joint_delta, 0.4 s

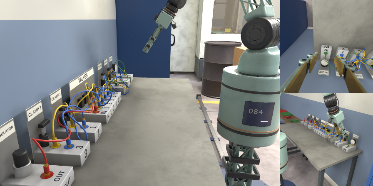R joints 132 22 133 -93 -22 55, -306 -570 1072, 4 -53 -85, 100 4 2, 67. Torso joints 155. Camera 1160 -372 1249, -94 -16 -31, -17 99 -1

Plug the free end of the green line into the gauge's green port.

R527434496306471684569
